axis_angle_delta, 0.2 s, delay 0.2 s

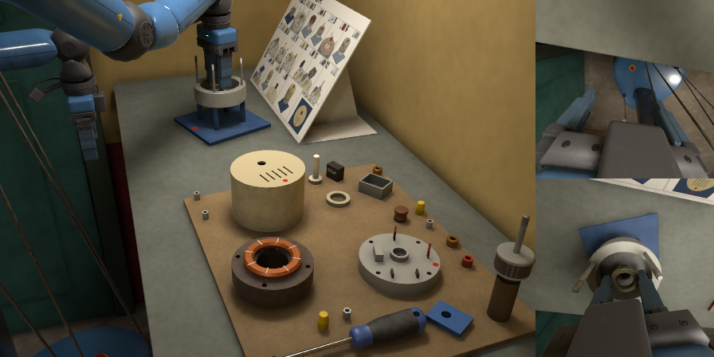R 462 256 964, 0 0 -100, 36 -93 0, 43. L 161 211 865, 0 0 -100, 0 -100 0, 94. Base. Camera 252 -916 1406, 23 83 -51, 96 -27 -1

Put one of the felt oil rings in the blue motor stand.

right position: 0.0 0.2 -1.0; rotation: -0.39 -0.92 -0.02 0.5; gripper: 3.5
left position: 0.0 0.0 0.0
base: 0.0 0.0 0.0
